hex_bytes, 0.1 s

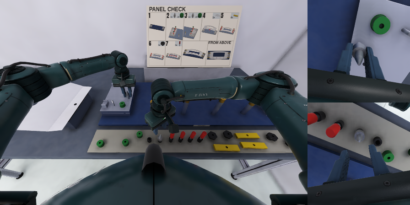R 27 401 231, 2 100 0, -80 2 -60, 38. L -152 400 453, 1 100 -1, -100 1 0, 23. Base. Head 0 46. Camera 487, 0 72 70, 100 0 0

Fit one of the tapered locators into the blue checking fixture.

7FB807803800800800A8575D85B804800800800FFF800800800800800
